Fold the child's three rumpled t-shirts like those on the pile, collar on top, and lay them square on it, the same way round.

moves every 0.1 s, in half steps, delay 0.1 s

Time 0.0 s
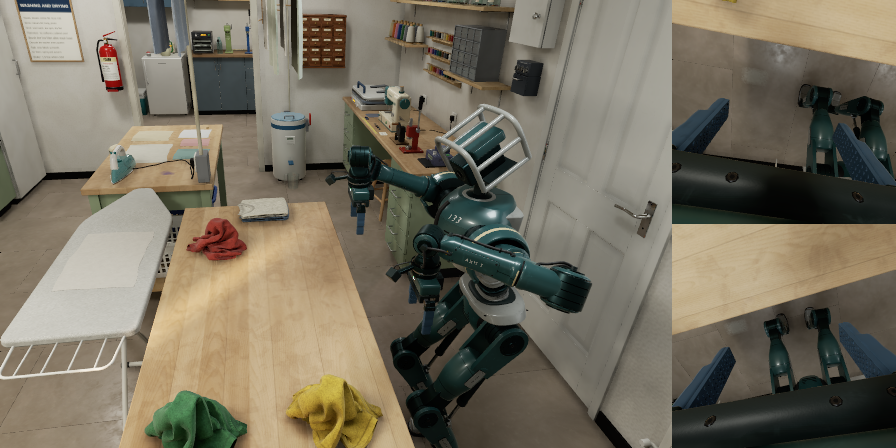C527 R522662564500600501490499599110e532639631 L556681478500600500489500599110e625639449

hold
E490499
E467497
E433495
E401493
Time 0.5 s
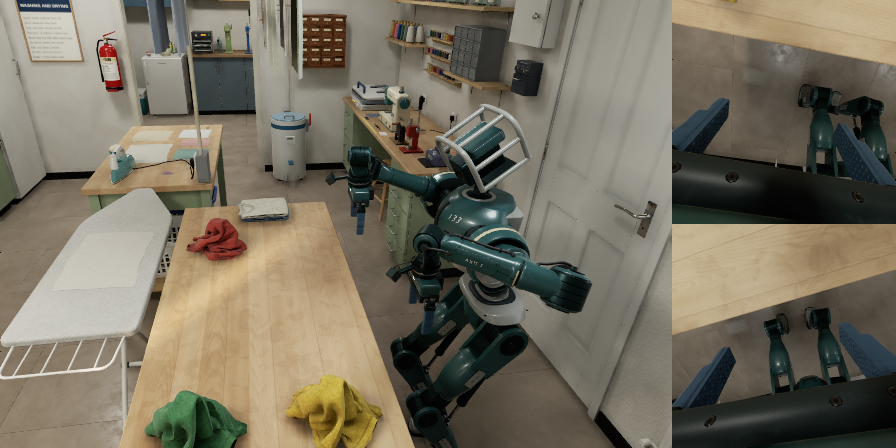C527 R522662564500600501490499599110e532639631 L556681478500600500489500599110e625639449

E379491
E371490
E381491
E406493
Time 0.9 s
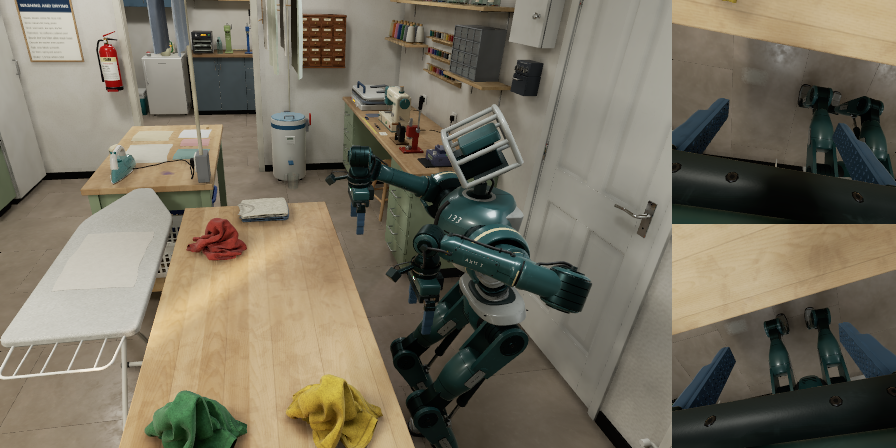C527 R522662564500600501490499599110e532639631 L556681478500600500489500599110e625639449

E442496
hold
hold
hold
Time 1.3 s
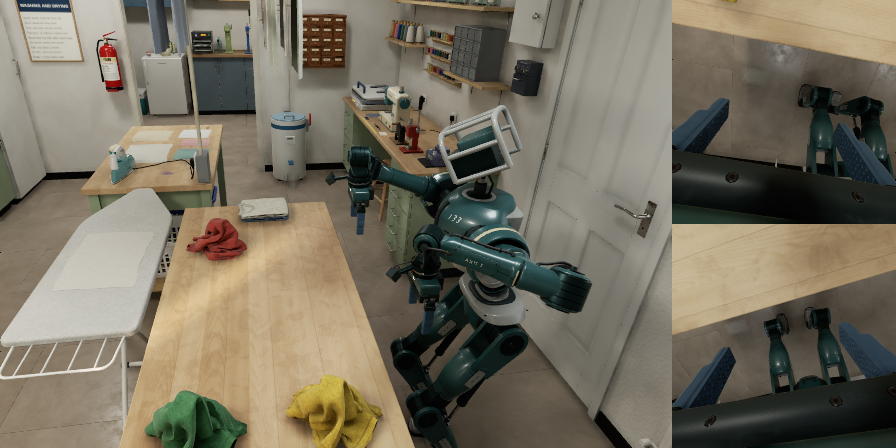C527 R522662564500600501490499599110e532639631 L556681478500600500489500599110e625639449

hold
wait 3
R500494500e500492500 L500492500e500492500
R500480500e500480500 L500480500e500480500
R500466500e500468500 L500468500e500468500
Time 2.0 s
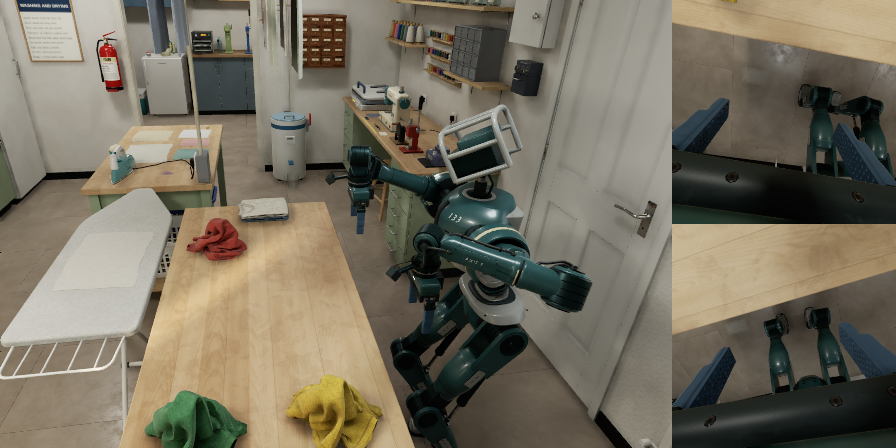C527 R522661564500600501490499599110e532639631 L556680478500600500489500599110e625638449

R500456500e502458499 L500458500e500458500
R500448500e502452496 L500448500e501450502
R500448500e501452497 L500448500e501450502
R500452500e502452499 L500450500e500452500
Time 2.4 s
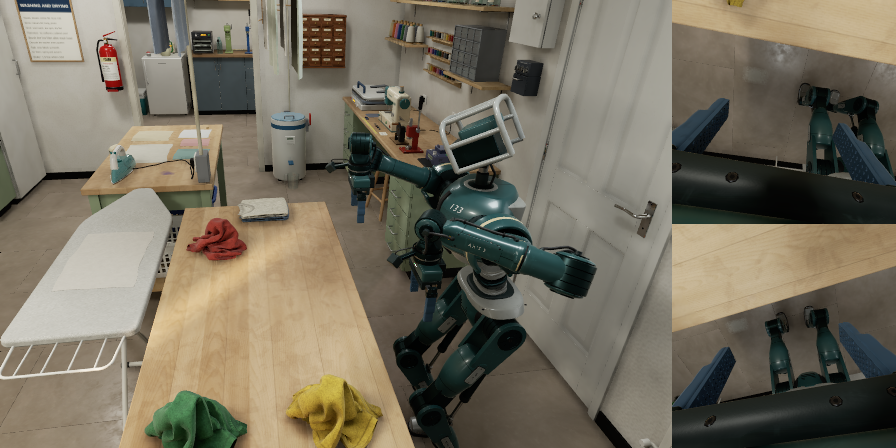C527 R522651564500600501490499599110e532630630 L556670478500600500489500599110e625629450

R500456500e500456500 L500456500e500456500
R500458500e500458500 L500458500e500458500
R500458500e500458500 L500460500e500460500
R500460500e500460500 L500460500e500460500
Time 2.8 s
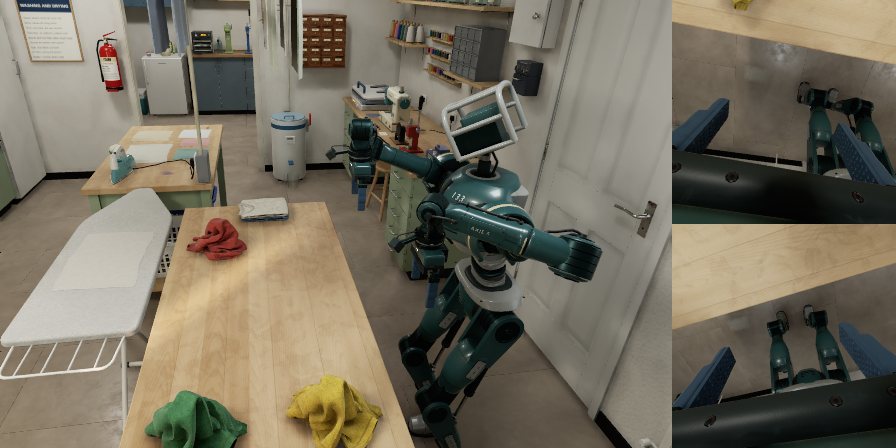C527 R522641564500600501490499599110e532621630 L556660478500600500489500599110e625620450

R500462500e500460500 L500462500e500460500
R500460500e500460500 L500460500e500460500
R500460500e500460500 L500460500e500462500
R500462500e500462500 L500462500e500462500
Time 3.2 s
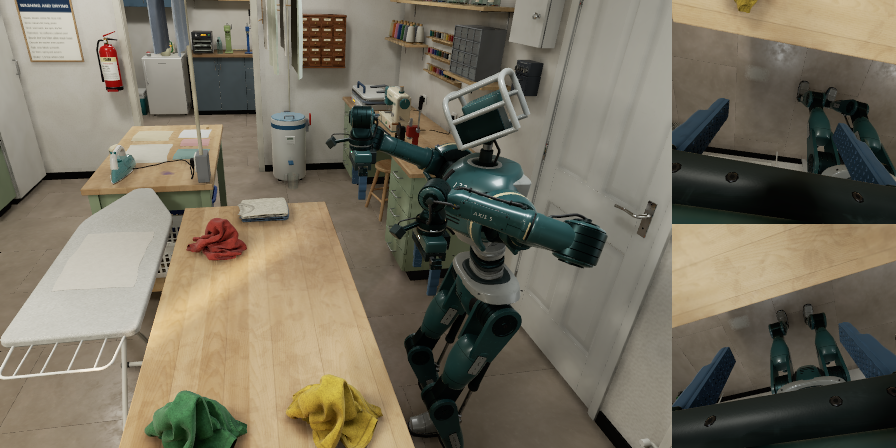C527 R522632564500600501490499599110e532612630 L556652478500600500489500599110e625611450

R500466500e498464501 L500466500e499464498
R500472500e498466504 L500472500e500468496
R500484500 L500484500
hold
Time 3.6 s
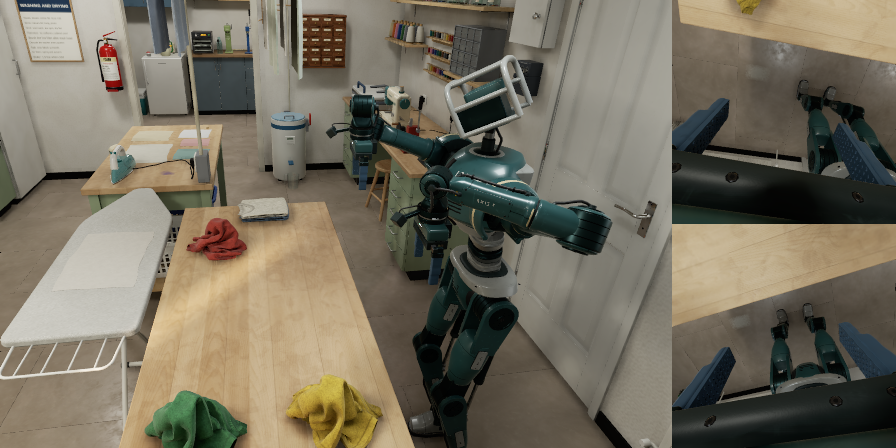C527 R522626564500600501490499599110e532604631 L556645478500600500489500599110e625603449

hold
hold
hold
hold
E508503
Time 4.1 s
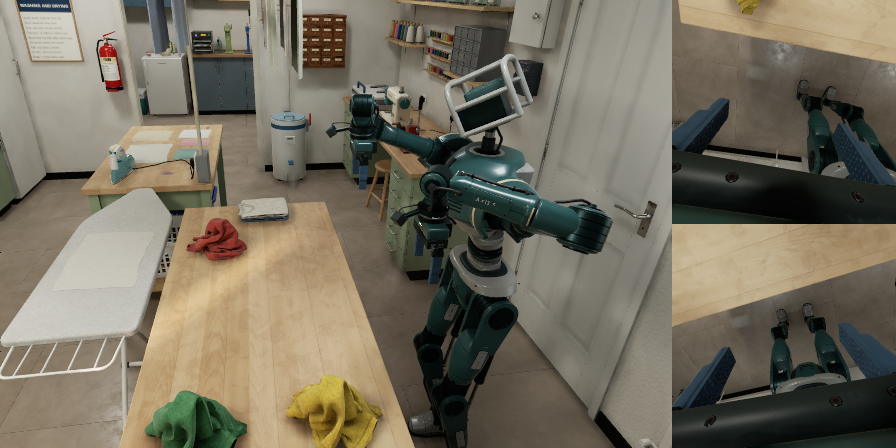C527 R522626564500600501490499599110e532603631 L556645478500600500489500599110e625603449

E530512
E562526
E596540
E622550
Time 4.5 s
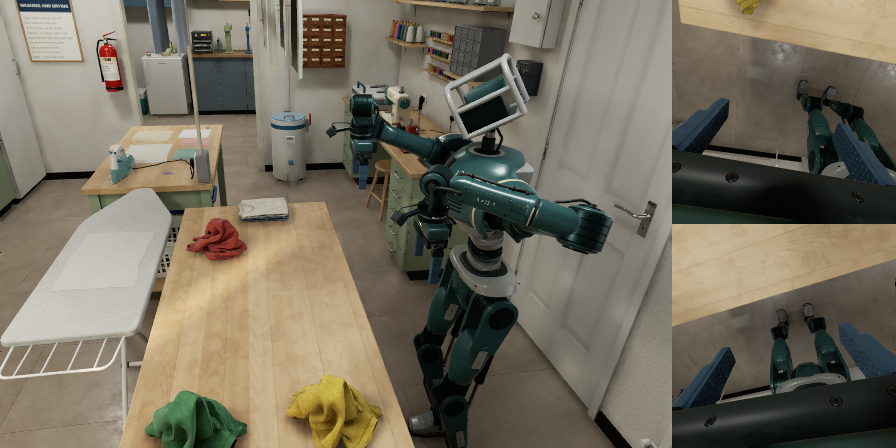C527 R522626564500600501490499599110e532603631 L556645478500600500489500599110e625603449

E634555
E631554
E614547
E583535
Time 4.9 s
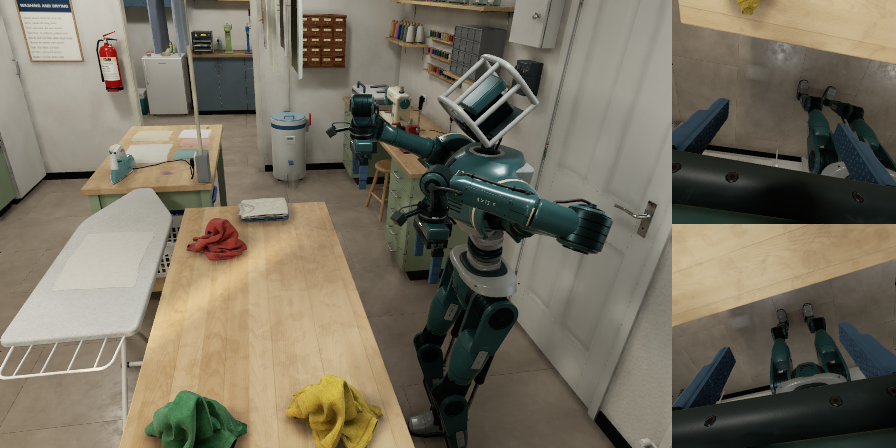C527 R522626564500600501490499599110e532603631 L556645478500600500489500599110e625603449

hold
hold
hold
hold
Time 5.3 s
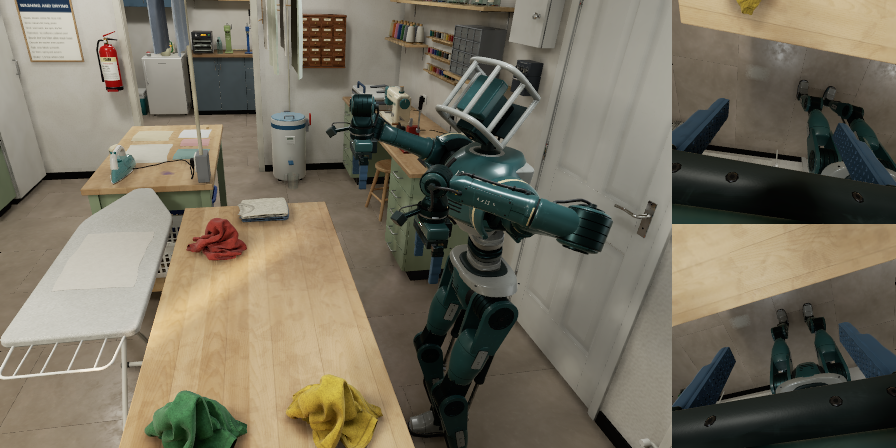C527 R522626564500600501490499599110e532603631 L556645478500600500489500599110e625603449

hold
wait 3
B500503500
B501506501
B502510501
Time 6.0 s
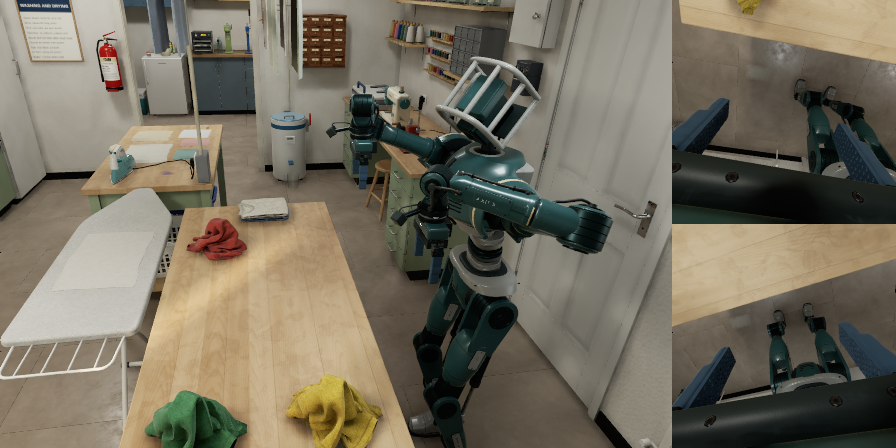C527 R522626564500600501490499599110e532603630 L556645477500600500489500599110e625603449

B503514501
B503517501
B503520502
B504523502
